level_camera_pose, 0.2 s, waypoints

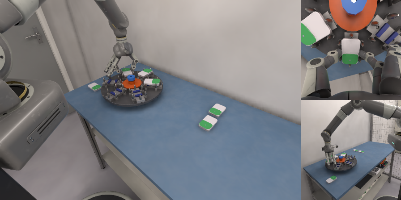R -171 461 918, 0 100 0, -94 0 -34, 49, tips 0 -39 176, 30 115 165, 0 33 178, -30 119 162. Base. Camera 556, -3 61 79, 100 5 0
R457615479500600500406500466049t500500500i500500500m500500500r500500500 B500500500

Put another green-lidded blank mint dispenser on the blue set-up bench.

R457614479500600500407500464034t500513497i500495503m500482495r500492506
